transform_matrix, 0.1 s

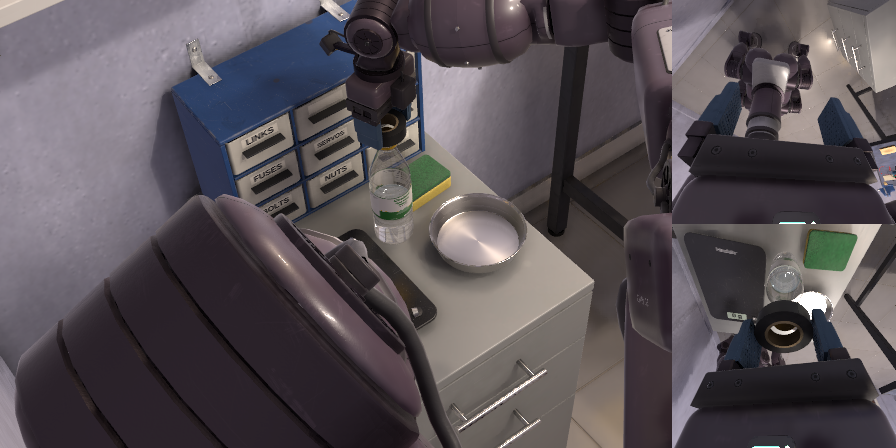R 491 -673 837, 0 1 -100, -42 -91 -1, 61. L 388 -29 1053, 0 0 -100, 0 -100 0, 94. Camera 265 300 1759, 21 -63 -75, -97 -20 -10
right matrix: 0.907 -0.422 0.000 0.491 -0.422 -0.907 0.005 -0.673 -0.002 -0.005 -1.000 0.837; gripper: 0.061
left matrix: 1.000 0.001 0.000 0.388 0.001 -1.000 0.000 -0.029 0.000 0.000 -1.000 1.053; gripper: 0.094

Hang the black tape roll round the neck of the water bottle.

right matrix: 0.907 -0.422 0.001 0.491 -0.422 -0.907 0.006 -0.675 -0.002 -0.005 -1.000 0.834; gripper: 0.050
